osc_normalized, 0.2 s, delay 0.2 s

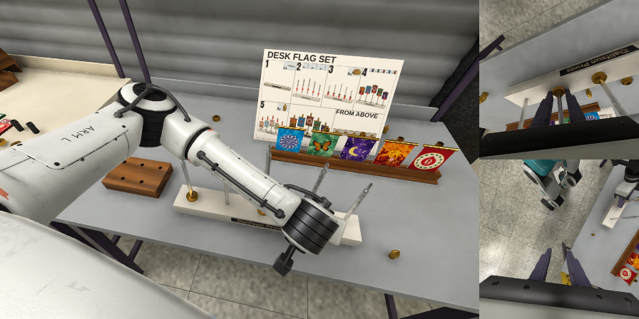R 300 -361 338, 0 1 -100, 87 50 0, 38. L 459 4 56, 58 0 -82, 2 100 1, 31. Base. Head 25 48. Camera 142 33 561, 61 28 -74, 42 -91 0

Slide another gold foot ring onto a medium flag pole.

[0.000, 0.000, 0.000, 0.000, 0.000, 0.000, 0.40, 0.000, -0.002, -0.020, 0.000, 0.000, 0.000, 1.00, 0.000, 0.000, 0.000, 0.000, 0.000]
